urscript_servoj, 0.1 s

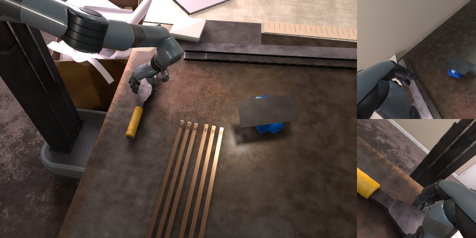R joints 75 29 -103 81 120 -74 -126, 423 -68 24, -1 0 -100, -100 0 1, 50, tips 17 14 124, 27 80 125, 6 81 125, -16 81 121. L joints 88 61 -56 119 73 -94 75, 552 65 502, 0 0 -100, -100 0 0, 96, tips 17 13 122, 29 -106 123, 6 -107 125, -18 -107 121. Torso joints 735. Camera 687 -806 868, -10 59 -80, 99 17 -1
servoj([1.3088, 0.4976, -1.8031, 1.4115, 2.0935, -1.2850, -2.1932]) # right
rq_move(122) # right
set_thumb([0.017, 0.014, 0.124]) # right
set_index([0.027, 0.080, 0.125]) # right
set_middle([0.006, 0.081, 0.125]) # right
set_ring([-0.016, 0.081, 0.121]) # right
servoj([1.5431, 1.0606, -0.9755, 2.0823, 1.2760, -1.6440, 1.3175]) # left
rq_move(0) # left
set_thumb([0.017, 0.013, 0.122]) # left
set_index([0.029, -0.106, 0.123]) # left
set_middle([0.006, -0.107, 0.125]) # left
set_ring([-0.018, -0.107, 0.121]) # left
set_torso([0.735])

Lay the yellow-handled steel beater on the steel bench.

servoj([1.3071, 0.4880, -1.8064, 1.4027, 2.0902, -1.2716, -2.1866]) # right
rq_move(162) # right
set_thumb([0.020, 0.046, 0.116]) # right
set_index([0.025, 0.062, 0.122]) # right
set_middle([0.006, 0.070, 0.122]) # right
set_ring([-0.016, 0.076, 0.120]) # right
servoj([1.5444, 1.0624, -0.9729, 2.0842, 1.2789, -1.6454, 1.3178]) # left
set_torso([0.734])
